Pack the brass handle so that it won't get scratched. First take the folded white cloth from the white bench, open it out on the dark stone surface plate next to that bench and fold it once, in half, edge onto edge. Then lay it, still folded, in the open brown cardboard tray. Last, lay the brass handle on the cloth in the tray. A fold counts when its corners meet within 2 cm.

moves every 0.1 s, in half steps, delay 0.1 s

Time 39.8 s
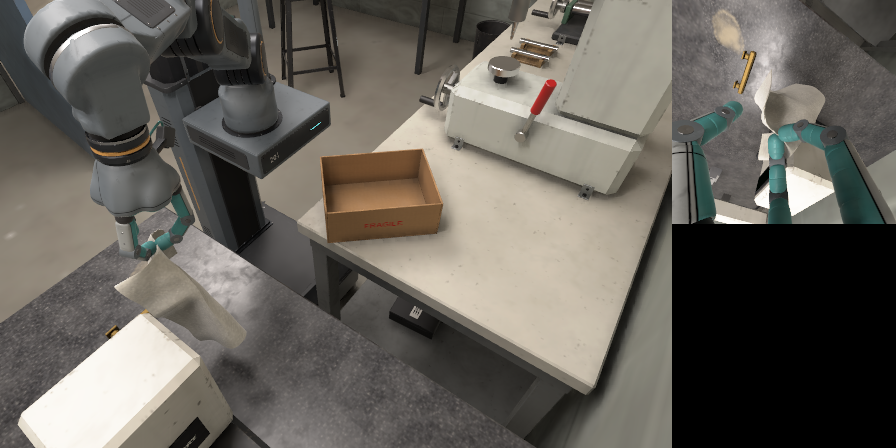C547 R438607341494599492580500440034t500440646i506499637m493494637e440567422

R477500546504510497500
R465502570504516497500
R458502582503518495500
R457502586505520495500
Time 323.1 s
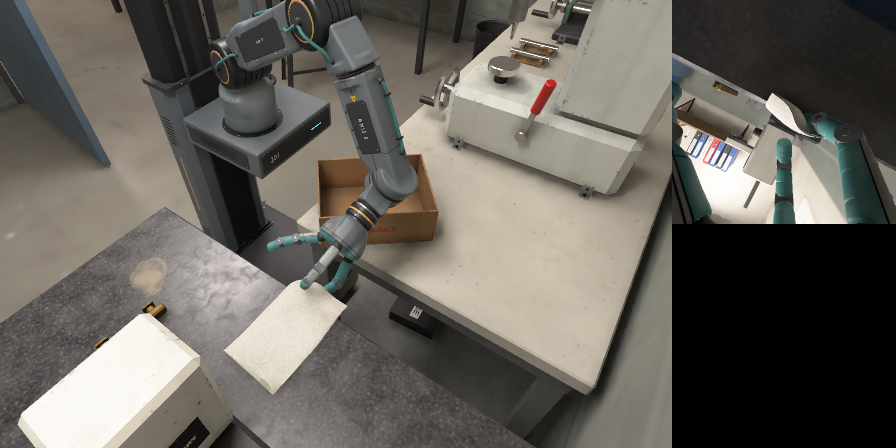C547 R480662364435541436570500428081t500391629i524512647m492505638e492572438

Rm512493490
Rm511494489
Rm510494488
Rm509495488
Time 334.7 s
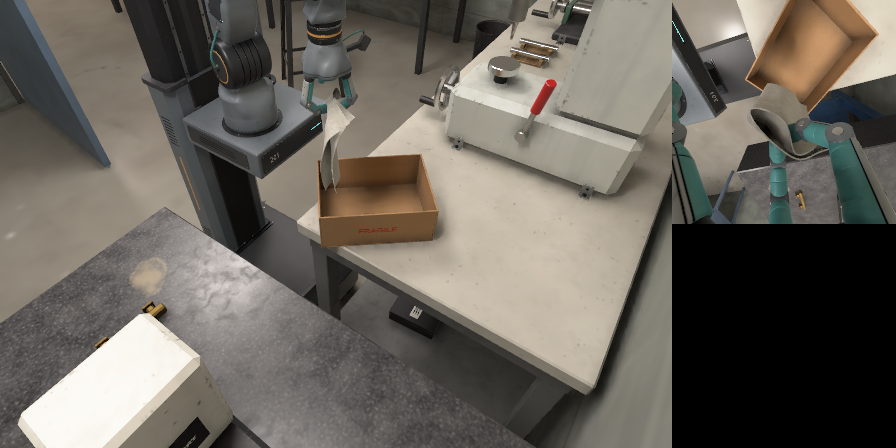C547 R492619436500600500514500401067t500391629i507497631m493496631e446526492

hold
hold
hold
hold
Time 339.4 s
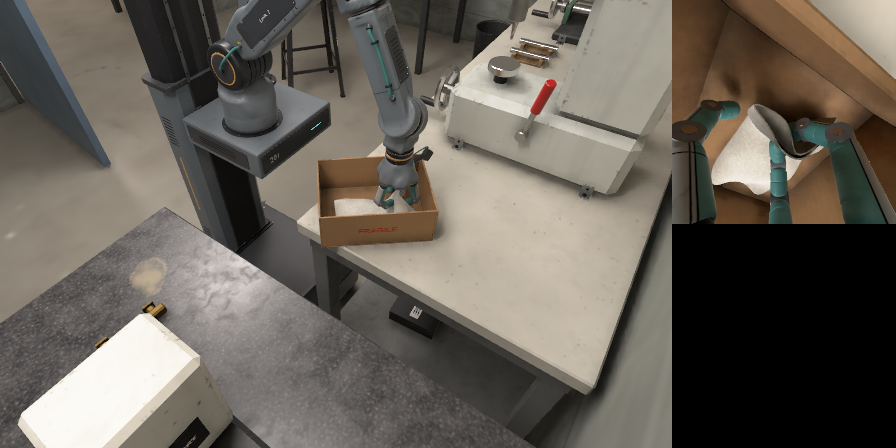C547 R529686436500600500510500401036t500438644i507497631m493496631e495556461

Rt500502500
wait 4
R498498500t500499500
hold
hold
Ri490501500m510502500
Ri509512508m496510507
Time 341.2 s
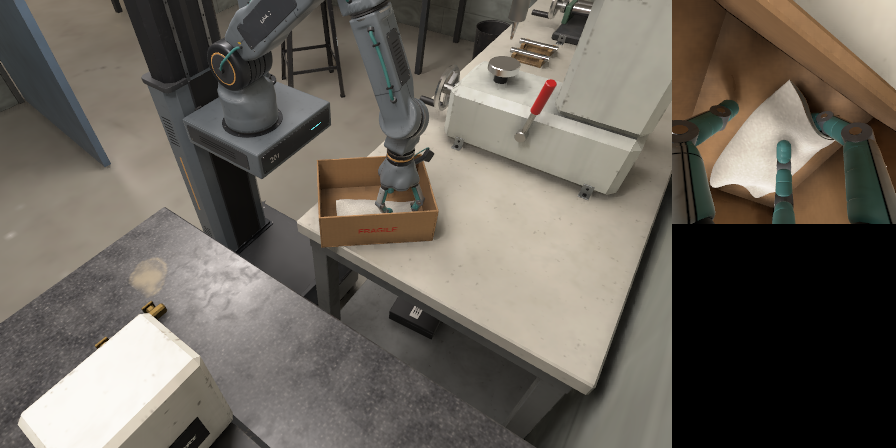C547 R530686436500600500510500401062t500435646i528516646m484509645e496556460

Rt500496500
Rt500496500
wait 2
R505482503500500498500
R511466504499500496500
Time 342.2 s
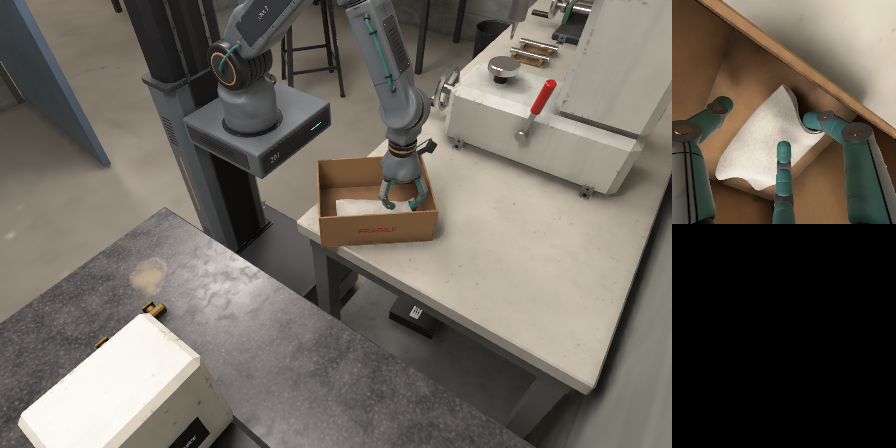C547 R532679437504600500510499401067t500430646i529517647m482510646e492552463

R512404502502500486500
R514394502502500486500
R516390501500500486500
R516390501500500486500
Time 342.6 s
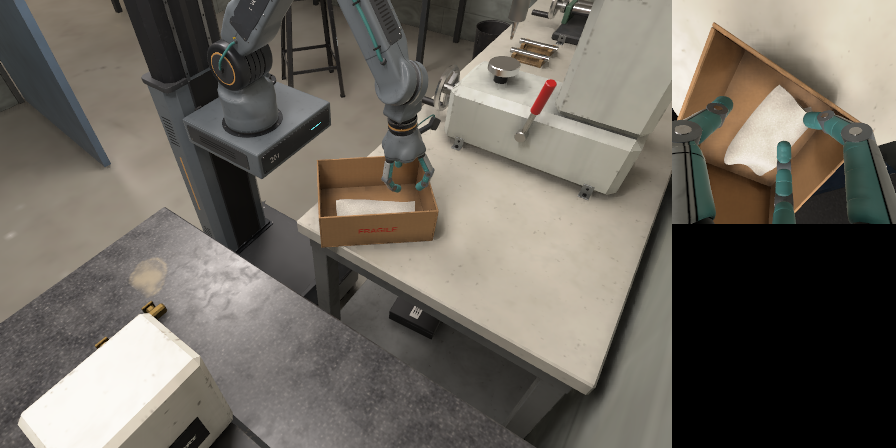C547 R534665437512599500510499401067t500430646i529517647m482510646e484544468

R516400501500500488500
R512416500502500489500
R508444501
R504472499501498496500
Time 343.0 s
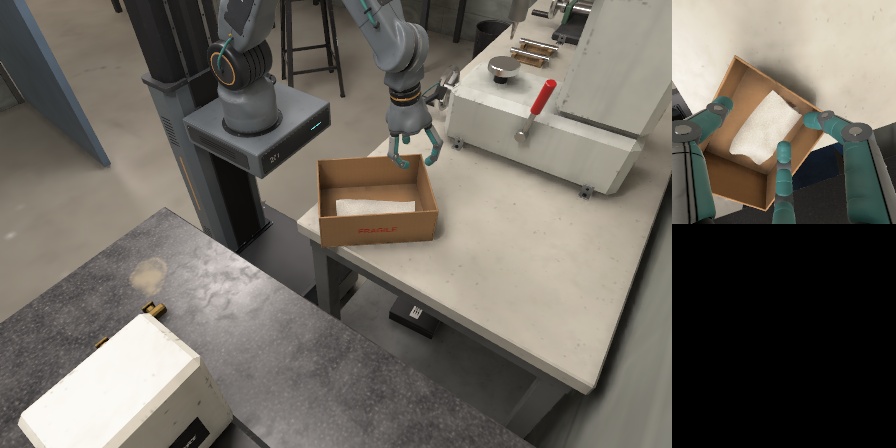C547 R537648437519598500510498400067t500430646i529517647m482510646e475537474

hold
hold
hold
hold
Rt500511500i514508501m507496501
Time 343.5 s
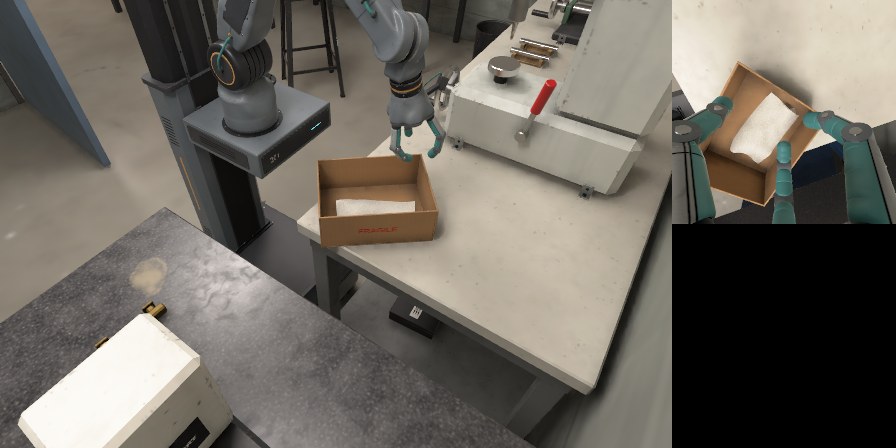C547 R538644437521598501511499401067t500430646i529517647m482510646e474536475

Ri516509502
Ri515509501m508496500
Rt500502500i513508499m509495498
Ri510506498
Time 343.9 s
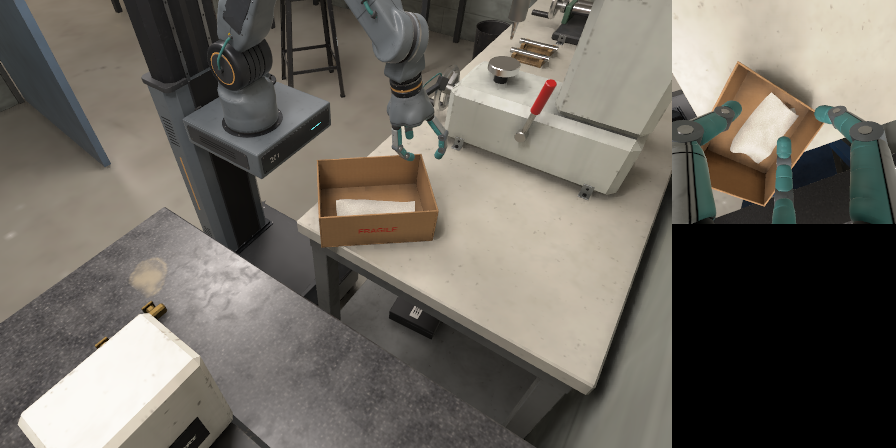C547 R538645437521598501511499401067t500440646i543525649m488507648e474536475

hold
hold
hold
hold
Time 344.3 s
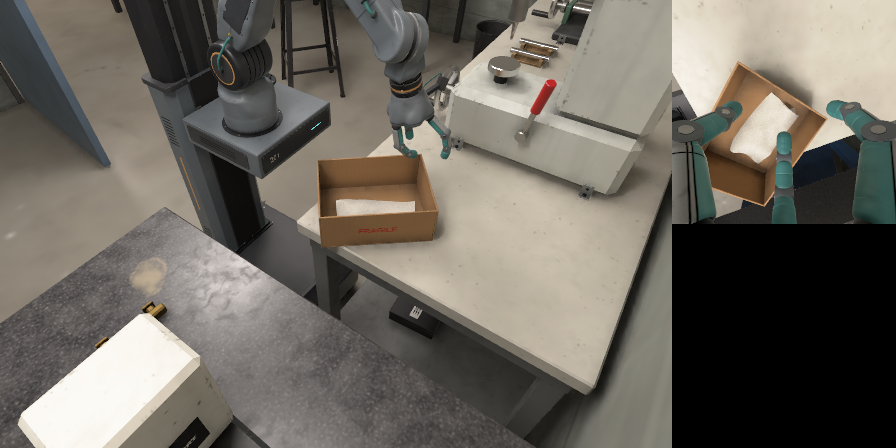C547 R538645437521598501511499401069t500440646i553531647m495503646e474536475

R490522500499504508500
R480550499499506518500
R469576499500508526500
R465590499499508531500
R467592499500506526500
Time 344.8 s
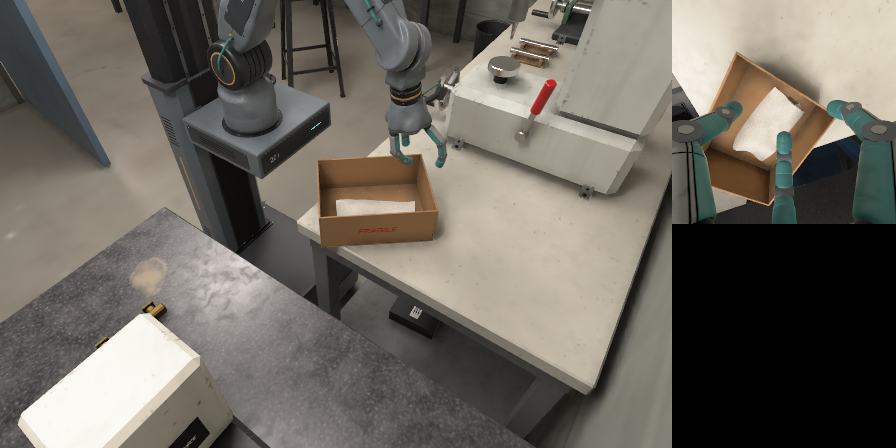C547 R535651437513599500508499400069t500440646i553531647m495503646e478539473

R476590500499504520500
R484584499
R490578500
R492570501
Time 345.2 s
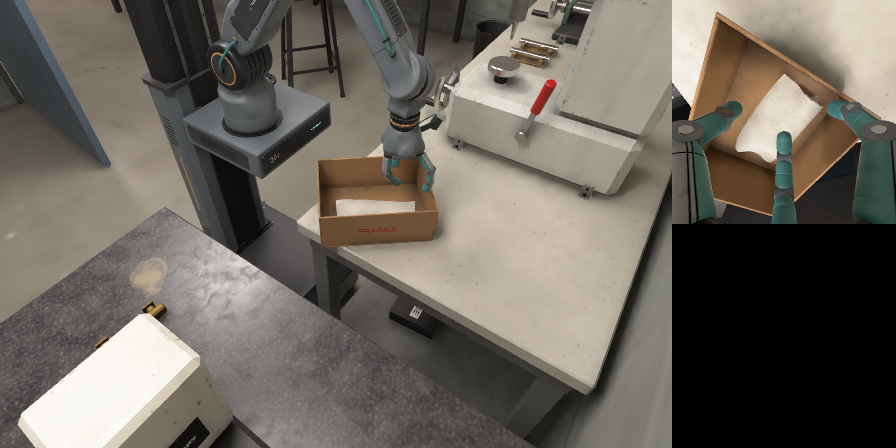C547 R530666437501600500505500400069t500440646i553531647m495503646e486545468

R494560501
R496540501
R498520500
hold
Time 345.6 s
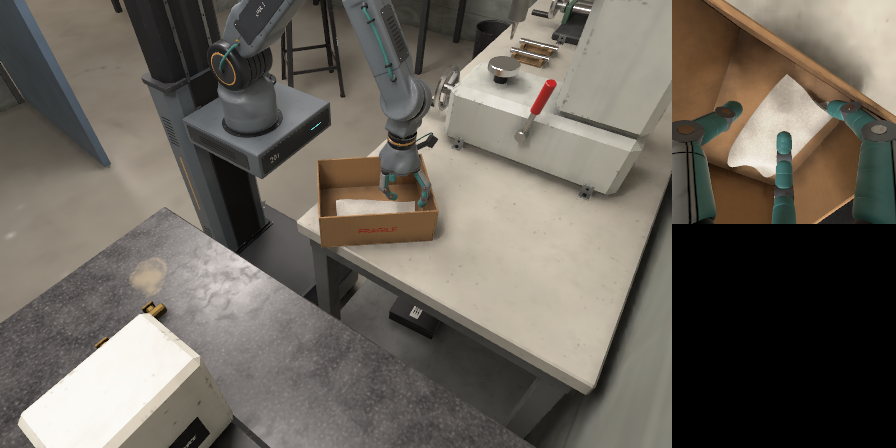C547 R529677437500600500505500400069t500440646i553531647m495503646e491551464

hold
hold
hold
R497502496
R495506495
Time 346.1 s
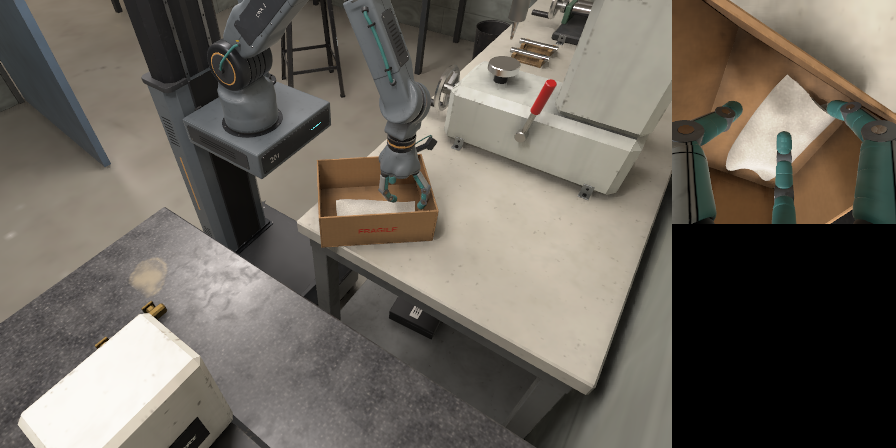C547 R529678437500600500505500400069t500440646i553531647m495503646e492551464

R495508493
R495510493
R497510494
R497512496
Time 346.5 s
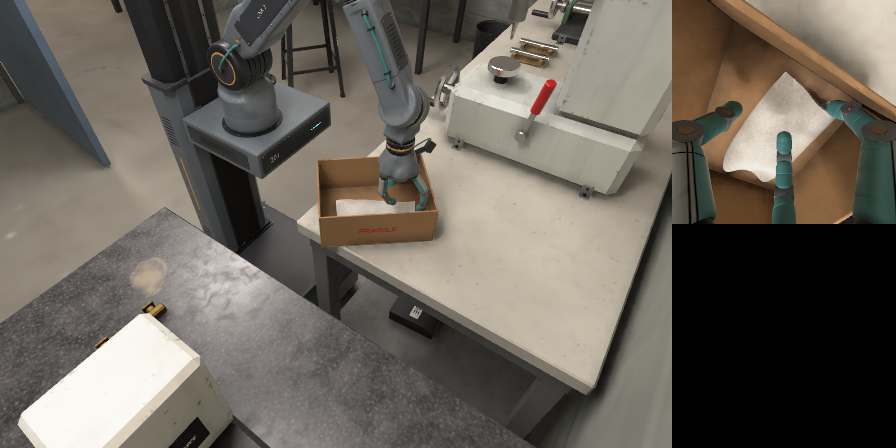C547 R529679436500600500505500400069t500440646i553531647m495503646e492552463

R498512498
R498512500
R500512500
R500512500
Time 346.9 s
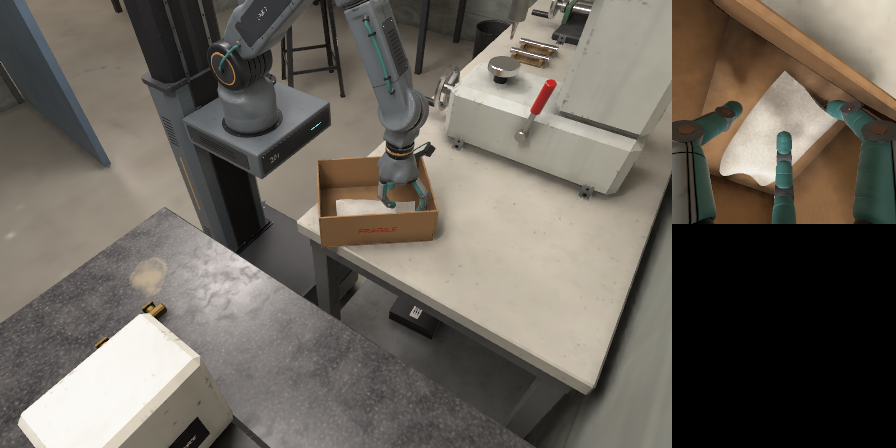C547 R529682436500600500505500400069t500440646i553531647m495503646e493553462

R500512498
R498512498
R498514498
R498514500
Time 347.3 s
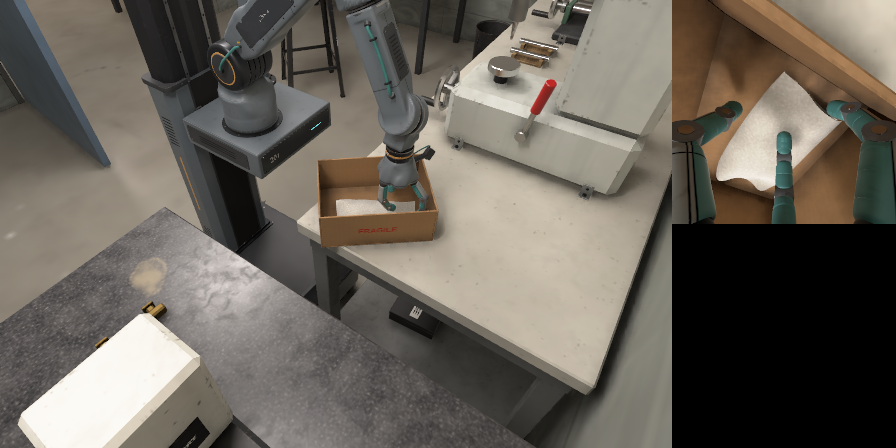C547 R529684435500600500505500400069t500440646i553531647m495503646e494555461

R500512500
R500512500
R500512498
R498512498
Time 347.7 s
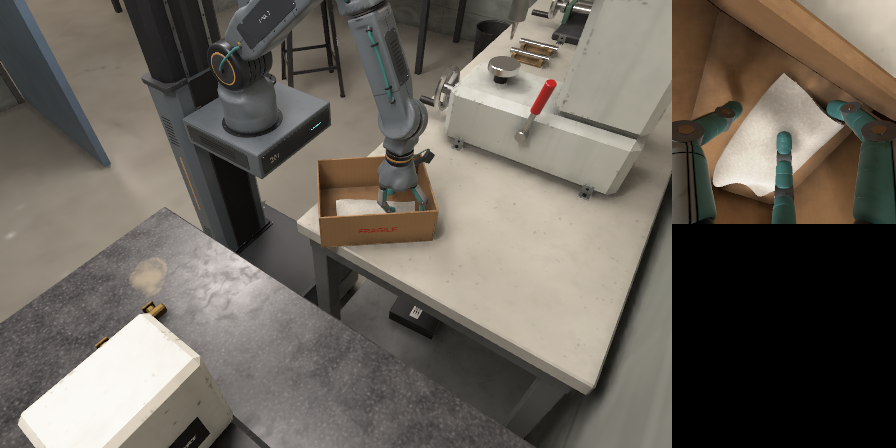C547 R529686435500600500505500400069t500440646i553531647m495503646e495556460

hold
hold
R500500500
hold
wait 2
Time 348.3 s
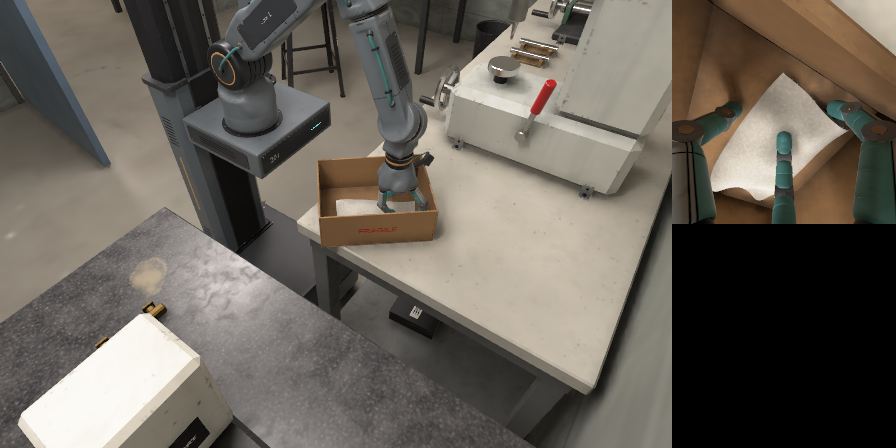C547 R529688435500600500505500400069t500440646i553531647m495503646e496557459

hold
R498500500
R498502500
hold
R498504500
hold
R500498500
hold
R500498500
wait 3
Ri495497500
Ri484491500
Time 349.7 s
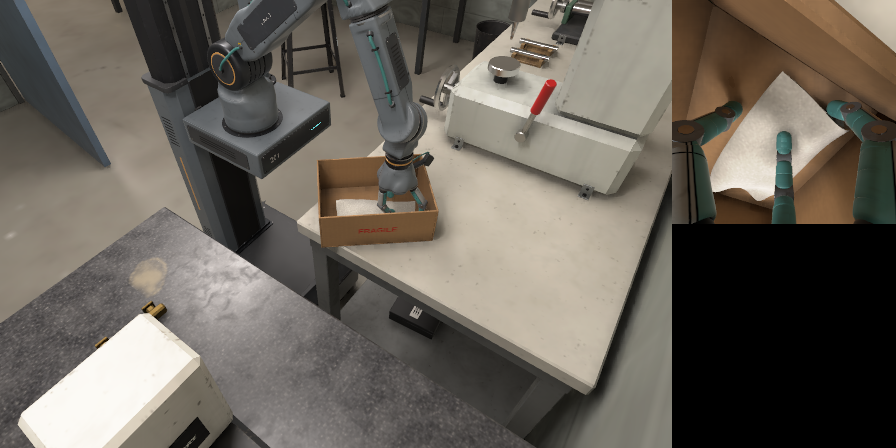C547 R529688435500600500505500400069t500440646i553531647m495503645e496557459

Ri484491500
Ri486492500
Ri488493500
hold
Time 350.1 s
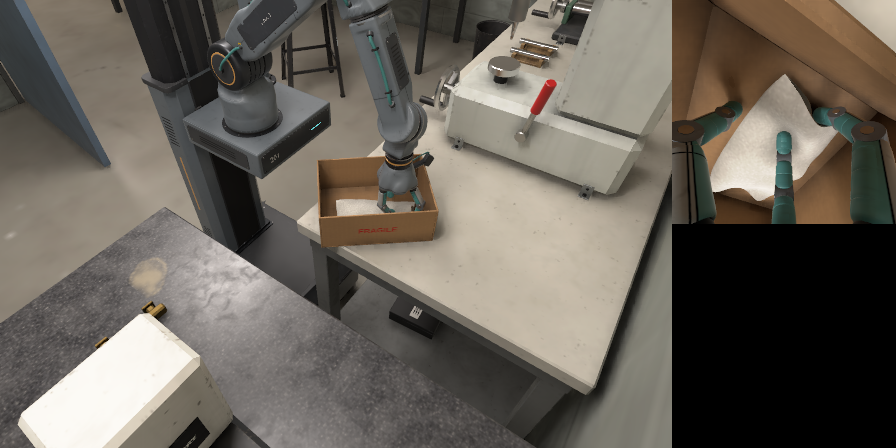C547 R529688435500600500505500400057t500440646i538522647m495503645e496557459

hold
hold
hold
hold
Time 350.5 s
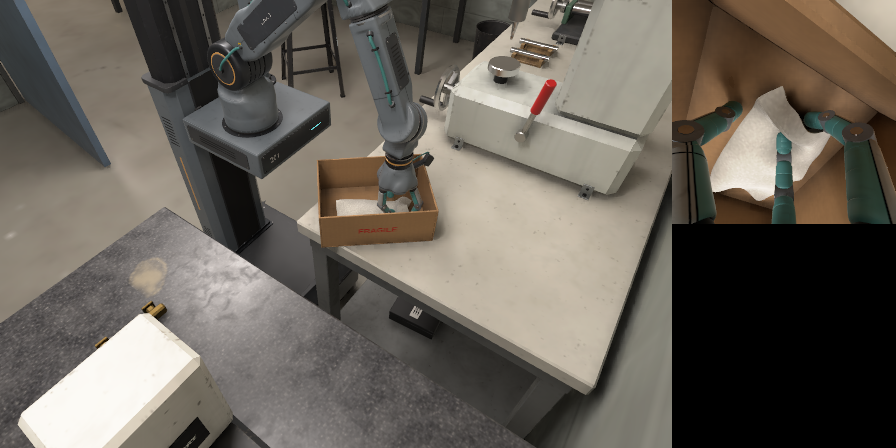C547 R529688435500600500505500400051t500440646i530517647m495503645e496557459

R502494500
R506490499
R508486499
R508486499
hold
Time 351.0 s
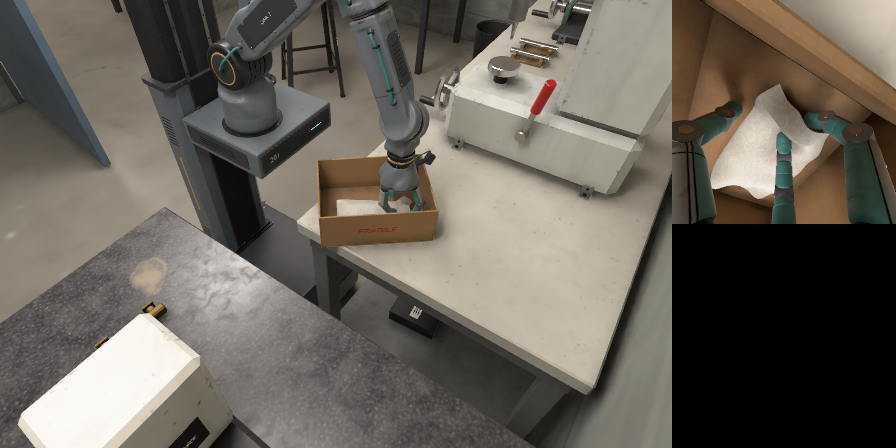C547 R530686435500600500505500400051t500440646i530517647m495503646e496557460

hold
hold
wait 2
Ri492495500m492504501
Ri493496502
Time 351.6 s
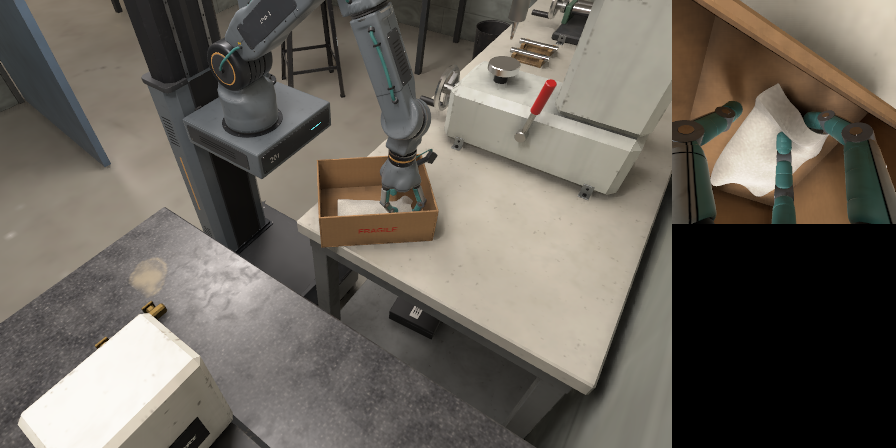C547 R530686435500600500505500400051t500440646i529517647m495503646e496557460

Ri493496501m493504501
Ri491495500
Ri490494498
hold
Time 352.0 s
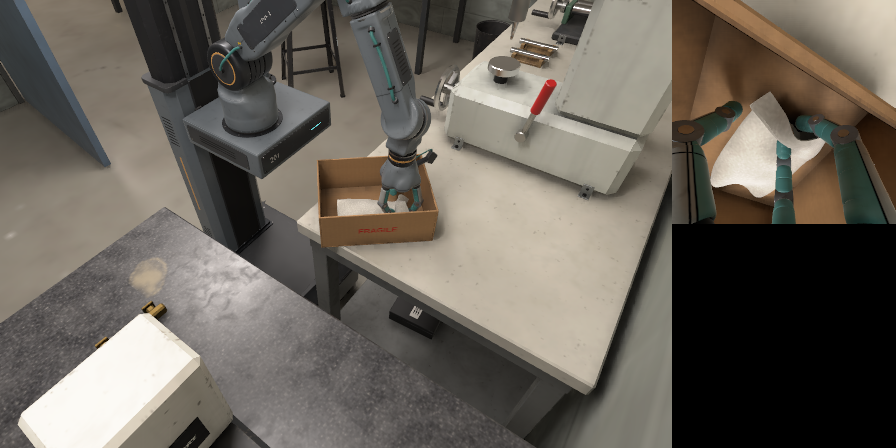C547 R530686435500600500505500400049t500440646i519511648m487507647e496557460

hold
hold
hold
Ri491495498m510495497
Ri486492492m514492492
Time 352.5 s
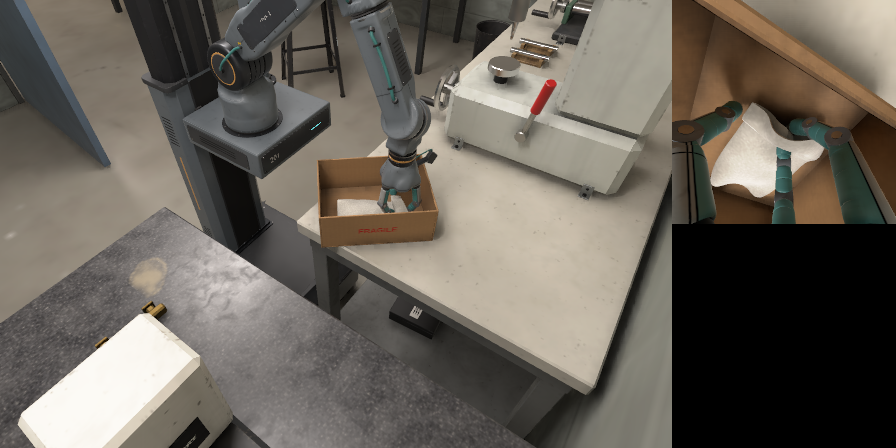C547 R530686435500600500505500400045t500440646i514508647m486508647e496557460

Ri486492491m514492491
Ri486493491m514493491
Ri485495490m515494490
hold
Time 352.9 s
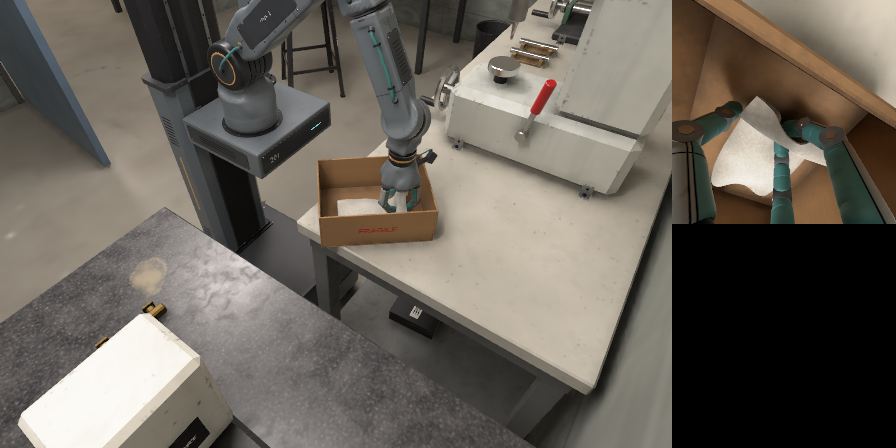C547 R530686435500600500505500400035t500440646i509500643m492501643e496557460

Ri484497490m515496490
hold
Rm516497490
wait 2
R496482501
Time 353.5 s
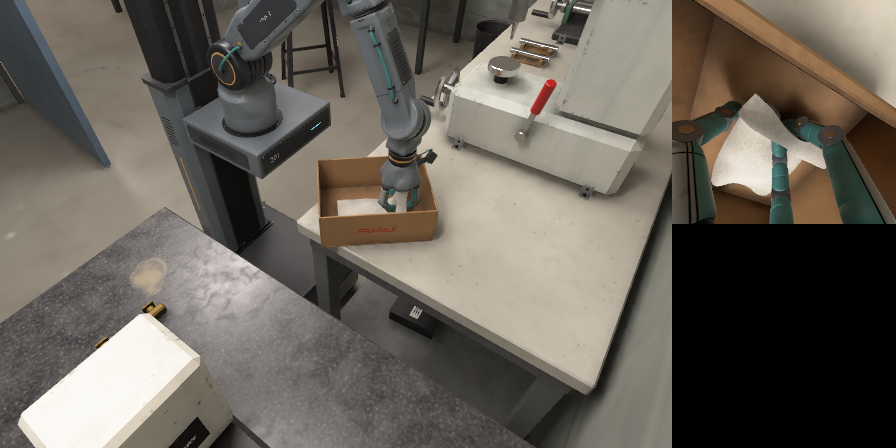C547 R530686435500600500505500400036t500440646i509498642m493498642e496557460

R494466501
R492452501
R490448502
R490448504
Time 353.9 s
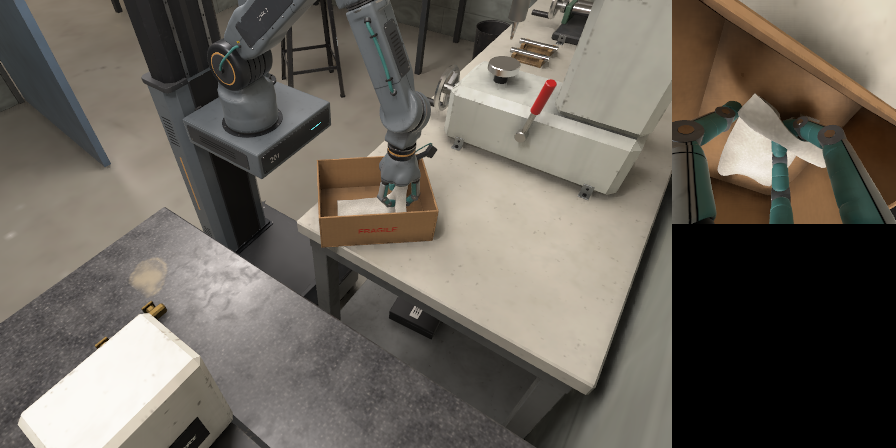C547 R530681435500600500505500400036t500440646i509498642m493498642e494554461

R490448504
R492450503
R492454501
R494466501
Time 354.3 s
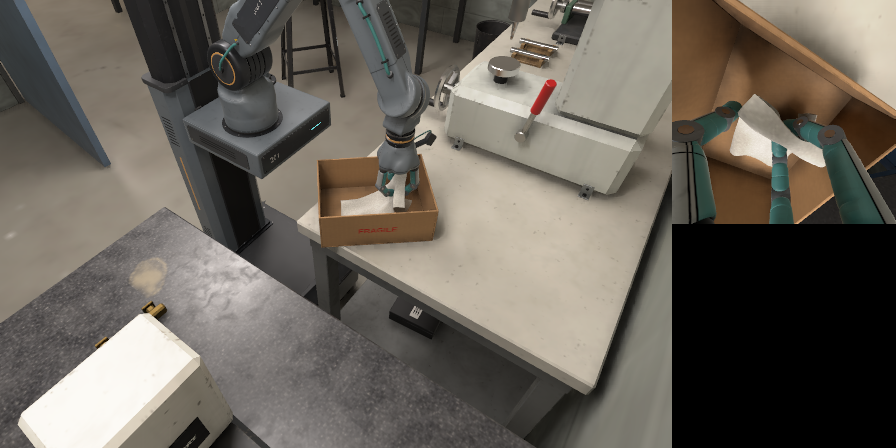C547 R528673436500600500505500400036t500440646i509498642m493498642e489549464

hold
hold
hold
hold
hold
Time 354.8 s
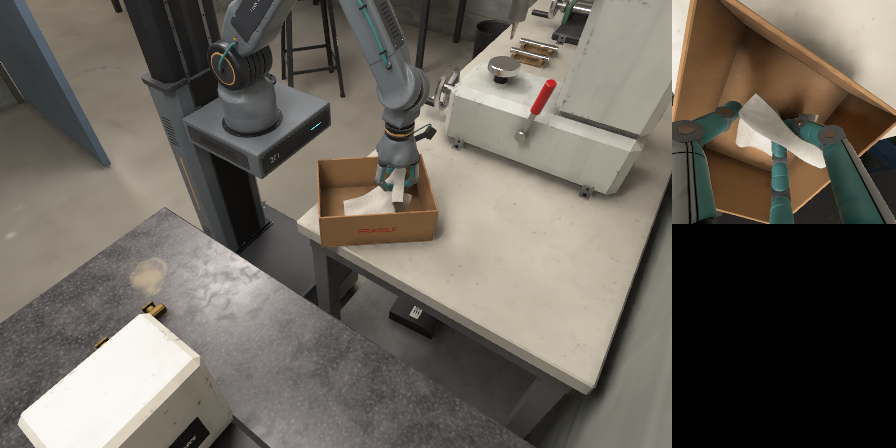C547 R528669436500600500505500400036t500440646i509498642m493498642e487546466

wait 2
R496472501
R494444501
R492416501
R492402503i484498490
R494396503
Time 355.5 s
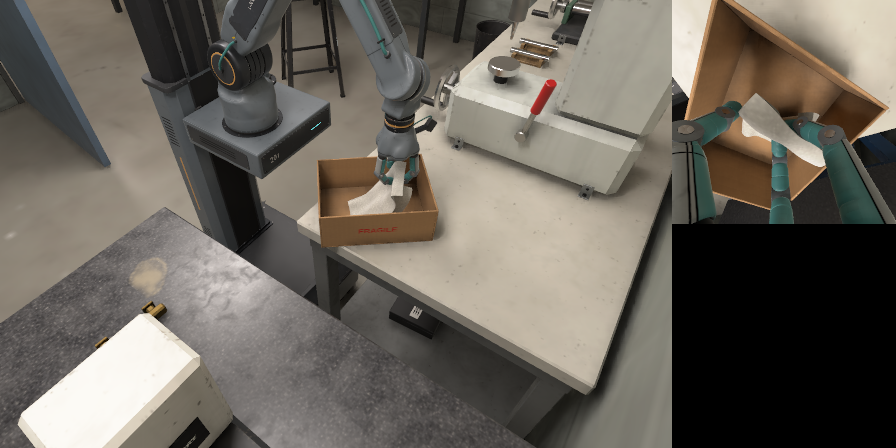C547 R527663436500600500505500400036t500440646i509498642m493498642e483543468

R496394503500500502500
R504394501
R512394502
R521396503
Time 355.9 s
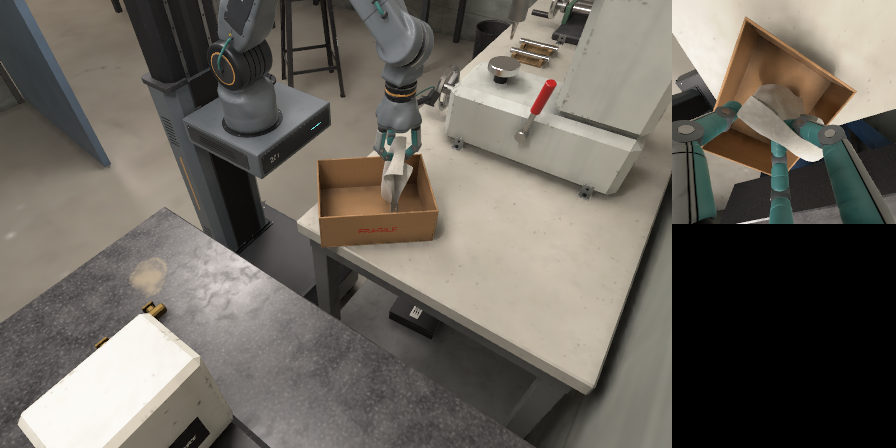C547 R527646436500600500505500400036t500440646i509497642m493497641e475537474

R527398502
R539406502
R553418504
R568442506
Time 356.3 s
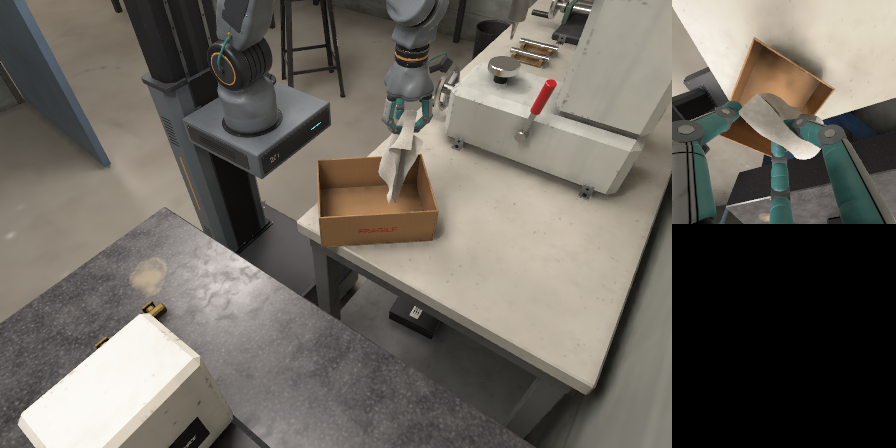C547 R531629437500600500505500400036t500440646i509497642m493497641e472534478

R578464506
R584484507
R586494505
R580500506
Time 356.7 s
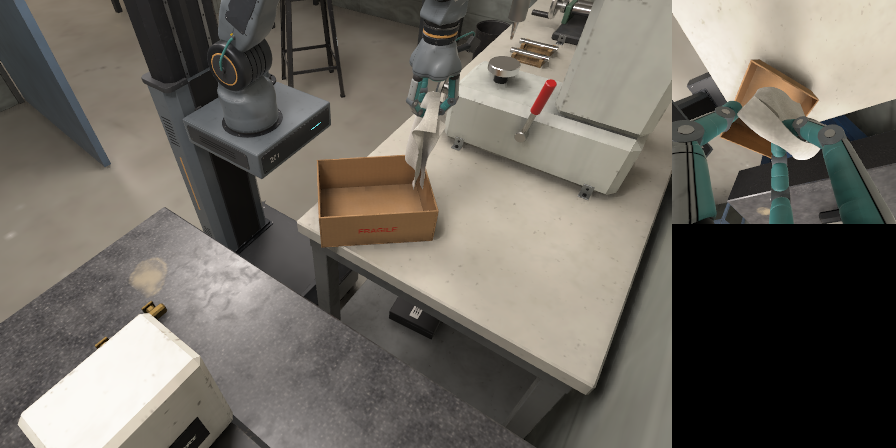C547 R543621437499600500505500400036t500440646i509497642m493497641e479538477

R570500505
R547500505
hold
hold
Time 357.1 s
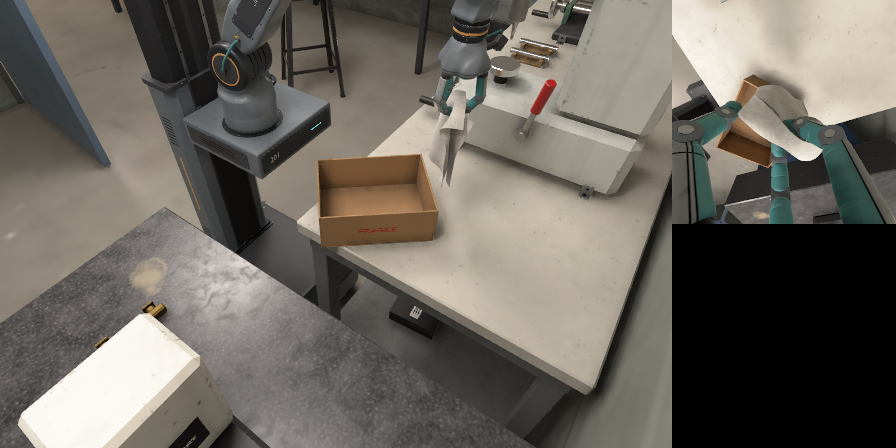C547 R555621438499600500505500400036t500440646i509497642m493497641e488543475

hold
hold
hold
hold
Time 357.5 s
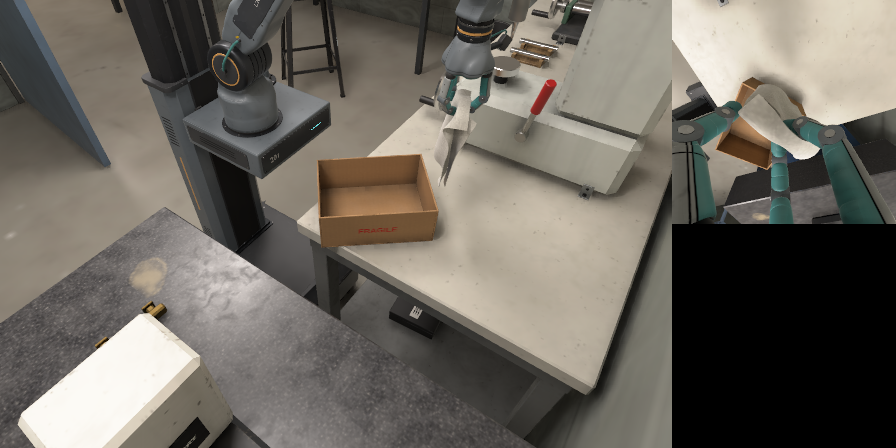C547 R556622439499600500505500400036t500440646i509497642m493497641e488544475

hold
hold
hold
hold
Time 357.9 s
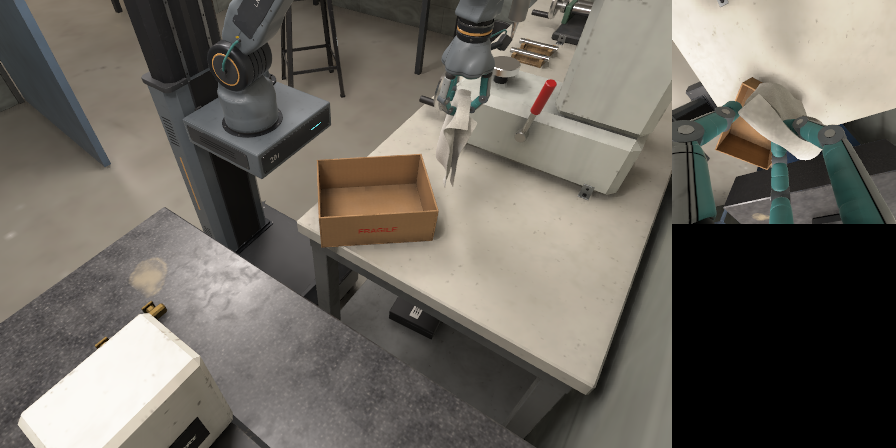C547 R556622439500600500505500400036t500440646i509497642m493497641e488544475

hold
hold
hold
hold
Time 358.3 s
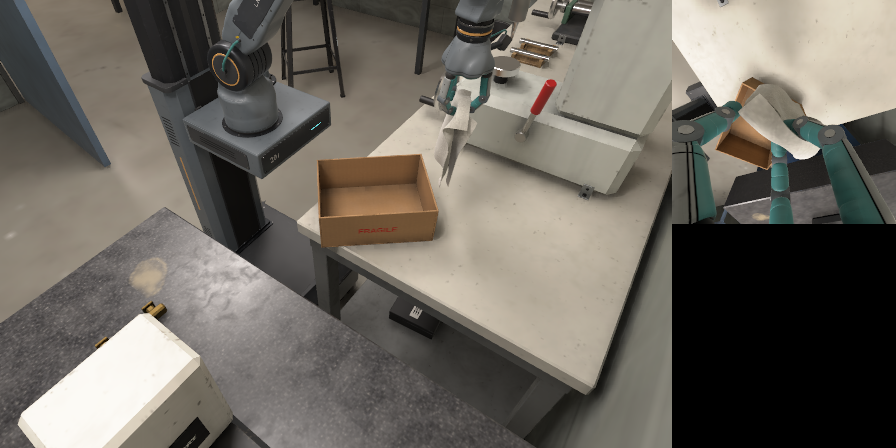C547 R556622439500600500505500400036t500440646i509497642m493497641e488544475

hold
hold
hold
hold
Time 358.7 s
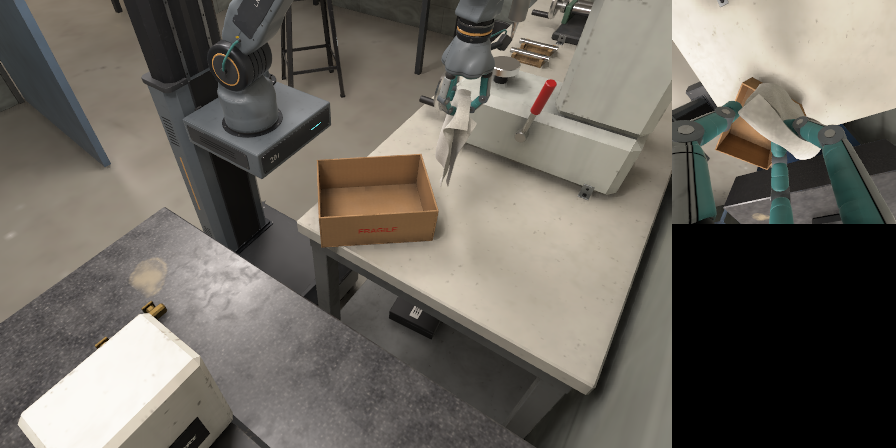C547 R556622439500600500505500400036t500440646i509497642m493497641e488544475

hold
hold
hold
hold
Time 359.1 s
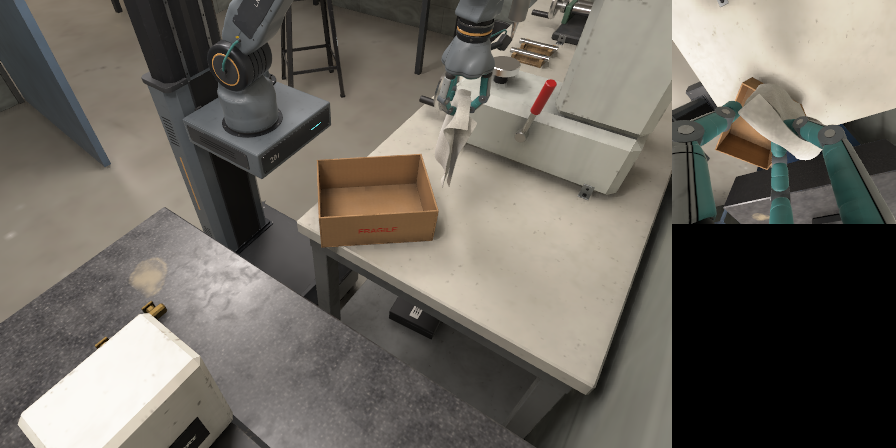C547 R556622439500600500505500400036t500440646i509497642m493497641e488544475

R502522498
R504546497
R504570497
R499578496500500498500
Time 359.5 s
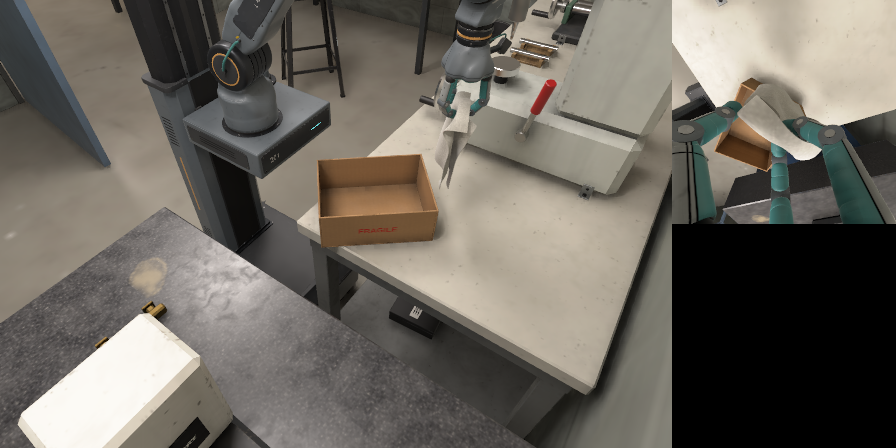C547 R557624438500600500505500400036t500440646i509497642m493497641e489544475

R483572497m516498490
R465562495
R465538497
R478518499
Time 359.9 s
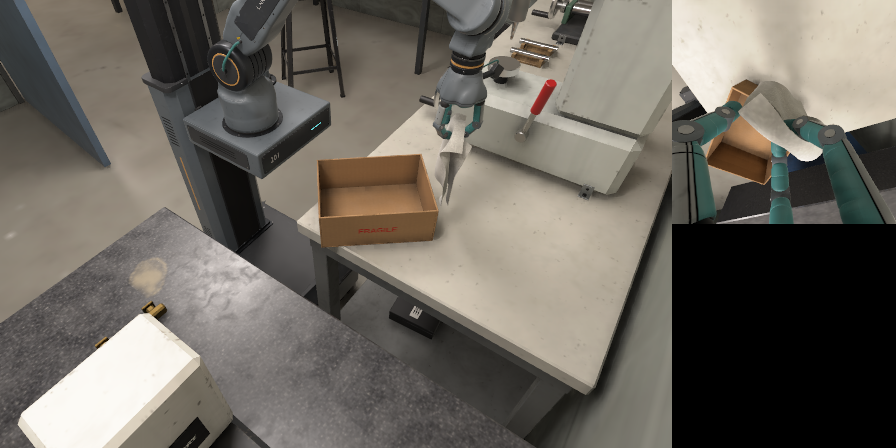C547 R555637438500600500505500400036t500440646i509497641m493497641e490546473

hold
hold
hold
R488506500
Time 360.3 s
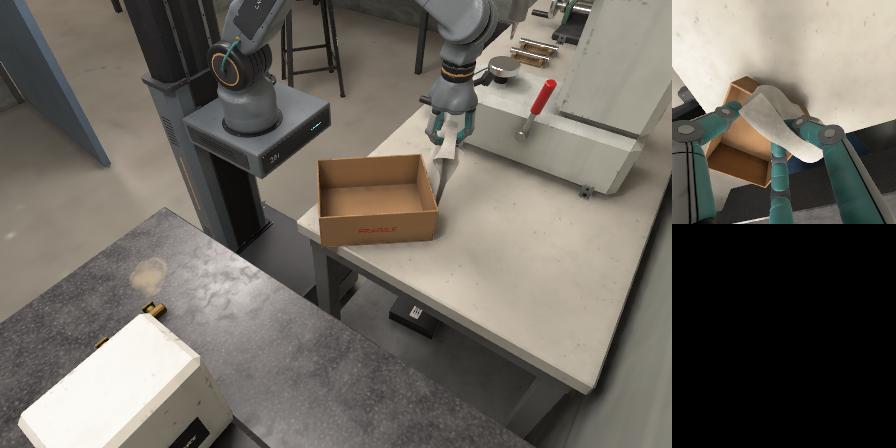C547 R552639438500600500505500400036t500440646i509497641m493497641e489545473

R477514498
R469520499
R467520497
R463528498
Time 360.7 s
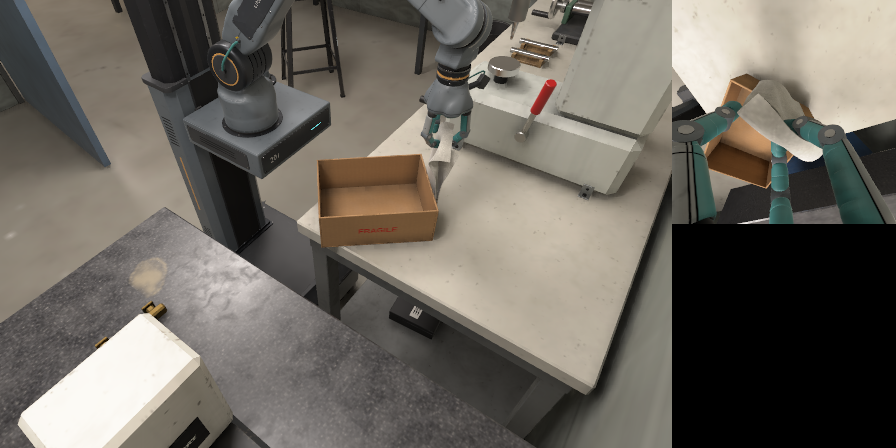C547 R550641438500600500505500400036t500440646i509497641m493497641e488544473

R469522499
R480514499
hold
hold
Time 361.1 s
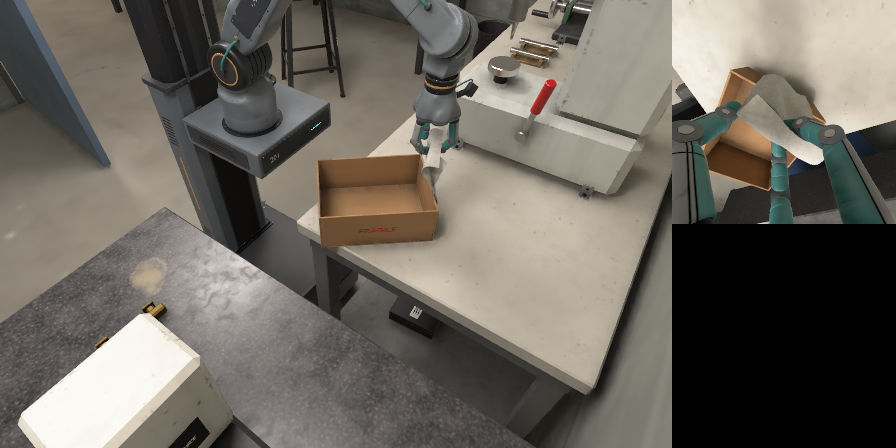C547 R545645437500600500505500400036t500440646i509497641m493497641e486543473

hold
R484512499
R471524498
R463534498
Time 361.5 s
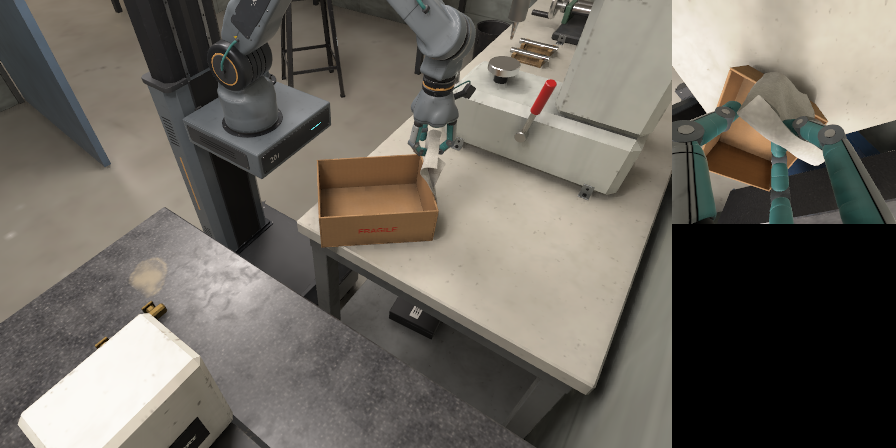C547 R544646437500600500505500400036t500440646i509497641m493497641e486543473

R461536498
R455540497m516498490
R451544498
R449550498
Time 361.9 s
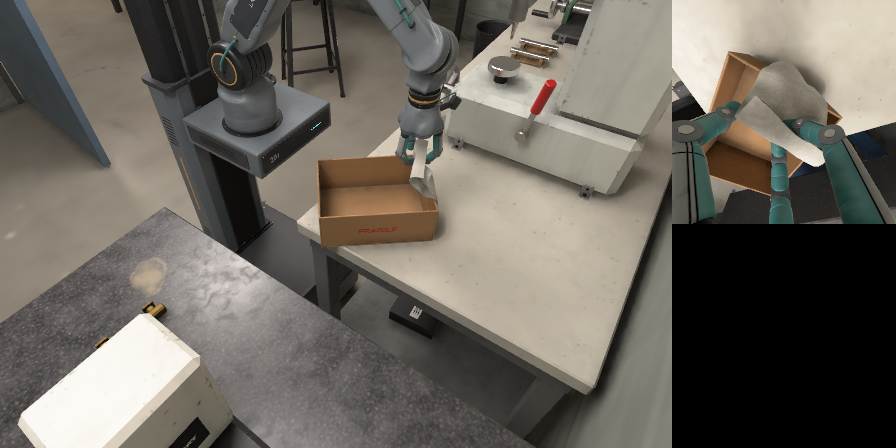C547 R537653437500600500505500400036t500440646i509497641m493497641e485543472

R451552498
R453554497
R455554499
R459554498
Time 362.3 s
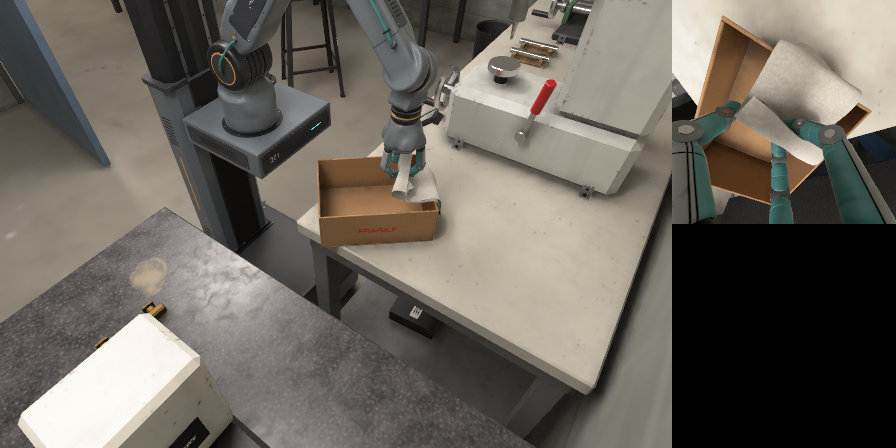C547 R530662436500600500505500400036t500440646i509497641m493497641e484543469

R461552498
R463552498
R465552497
R465548499
